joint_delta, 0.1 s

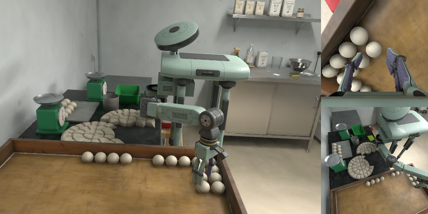R joints -80 108 -88 55 -76 101 1, 23 612 84, 0 0 -100, 71 71 1, 64. Torso joints 618. Base. Camera 216 1521 717, -1 -93 -36, -100 -1 6

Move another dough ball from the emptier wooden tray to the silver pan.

R515477491535491472515500
